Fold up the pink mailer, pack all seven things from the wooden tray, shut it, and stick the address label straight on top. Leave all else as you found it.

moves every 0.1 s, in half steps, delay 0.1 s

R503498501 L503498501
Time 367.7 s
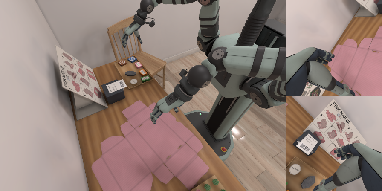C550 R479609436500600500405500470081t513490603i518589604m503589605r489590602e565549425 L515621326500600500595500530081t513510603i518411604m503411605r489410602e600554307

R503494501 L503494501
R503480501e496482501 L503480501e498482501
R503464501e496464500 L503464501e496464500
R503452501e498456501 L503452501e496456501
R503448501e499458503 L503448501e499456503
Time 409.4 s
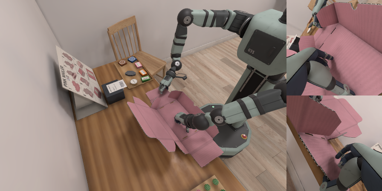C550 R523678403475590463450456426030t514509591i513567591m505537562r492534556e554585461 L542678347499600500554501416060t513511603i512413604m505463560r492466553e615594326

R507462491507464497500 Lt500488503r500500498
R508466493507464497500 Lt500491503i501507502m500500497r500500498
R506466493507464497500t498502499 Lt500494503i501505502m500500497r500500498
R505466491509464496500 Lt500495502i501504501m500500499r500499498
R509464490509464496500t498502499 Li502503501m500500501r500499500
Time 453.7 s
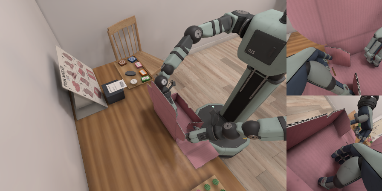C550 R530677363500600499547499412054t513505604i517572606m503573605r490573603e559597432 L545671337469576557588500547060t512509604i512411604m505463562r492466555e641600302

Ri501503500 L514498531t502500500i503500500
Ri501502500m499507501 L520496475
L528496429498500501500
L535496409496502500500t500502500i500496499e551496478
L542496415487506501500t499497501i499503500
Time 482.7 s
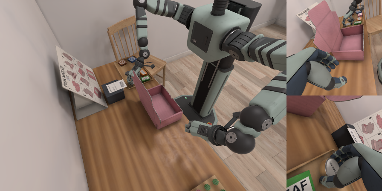C550 R474676428488599494433487427044t512509604i518565605m503568605r489564603e491575493 L549638319517591539591500459031t513482604i518440605m503439605r490438602e614569331

Ri500491499r500496499
hold
hold
R506466504
R514430503498498501500e518452523
R539418489498488501500e523444519
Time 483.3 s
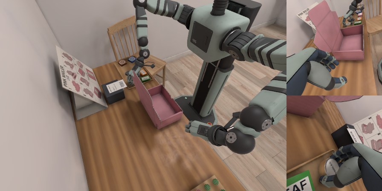C550 R475669428488599493433487427044t513509605i518564605m503567606r489563602e493569496 L549638319517591539591500459031t513482604i518440605m503439605r490438602e614569331

R566428476500474500500e524450501
R576442459500466500500e520458486
R569458447500464500500e514474475
R558470434500462500500e508488465
R547480430500462500500
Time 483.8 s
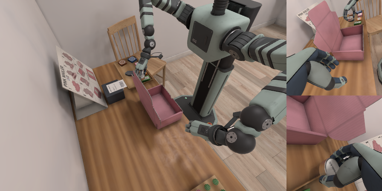C550 R491655417490599490455487412044t513509605i518564605m503567606r489563602e498560492 L549638319517591539591500459031t513482604i518440605m503439605r490438602e614569331

R541488424500462500500
R535494420500462500500
R530498419500462500500t499519497m500492498
R529500420499462498500
R530502417497462499500
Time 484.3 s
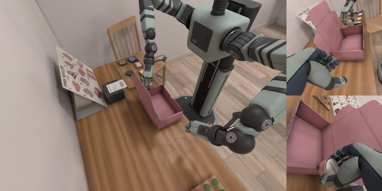C550 R502654393495599488492488401044t512509605i518564605m503567605r489563602e499562477 L549638319517591539591500459031t513482604i518440605m503439605r490438602e614569331

R528502418498462501500
R530500419498462501500
R531498421500462500500
R531498421500462500500
R528504424498464501500
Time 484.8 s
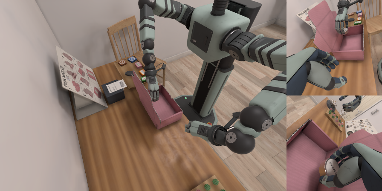C550 R509654372499599487525488404043t512509605i518564605m503567605r489563602e503570458 L549638319517591539591500459031t513482604i518440605m503439605r490438602e614568331

R521536438497470499500
R513568456500480500500
R508582476500490500500
R503576492
R501556504e499552492
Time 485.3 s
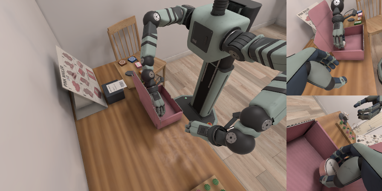C550 R513669359502599487544487411043t512509605i518564605m503567605r489563602e507588446 L549638319517591539591500459031t513482604i518440605m503439605r490438602e614568331

R502534506t499514498i499494499m500494499r501498500
R502514506t500505500i500498500m500498500r500499500
Rt500499500i500501500m500501500r500501500
hold
Ri500501500m500501500r500501500
